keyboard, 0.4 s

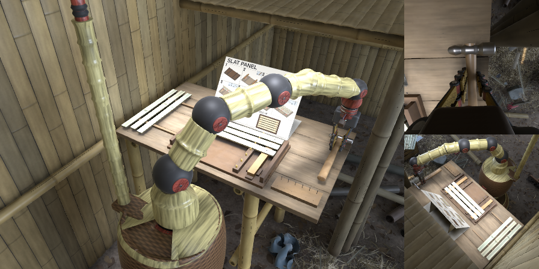R 571 895 1082, -2 100 -1, 85 1 -53, 22. Base. Camera 1713, -1 61 80, 100 2 0

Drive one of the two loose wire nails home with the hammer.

> f13 x22
